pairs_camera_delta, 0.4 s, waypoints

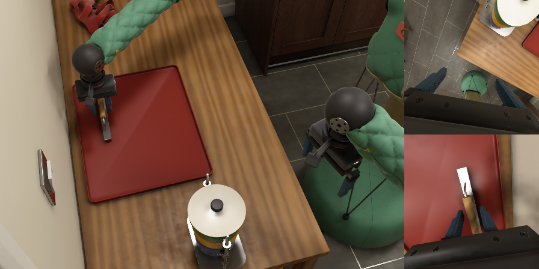R -306 -79 1415, 0 59 81, -97 20 -15, 37. L 268 80 1013, 0 59 81, -52 -69 51, 110. Camera 1153, 0 -59 -81

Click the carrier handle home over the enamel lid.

R: position x=+0 y=+0 z=-1 rotation rx=+0.0 ry=+0.0 rz=+0.0 grip=-37 | L: position x=+0 y=+0 z=+0 rotation rx=+0.1 ry=+0.0 rz=+0.0
